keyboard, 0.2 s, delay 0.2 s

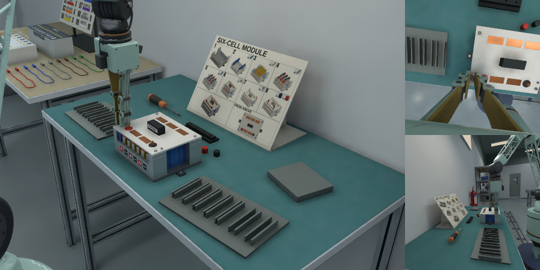R -243 554 1172, 0 100 -1, 63 0 -78, 13. Camera 668, 0 46 89, 100 0 0

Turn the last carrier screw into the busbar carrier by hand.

> a11 r1 s8 x2
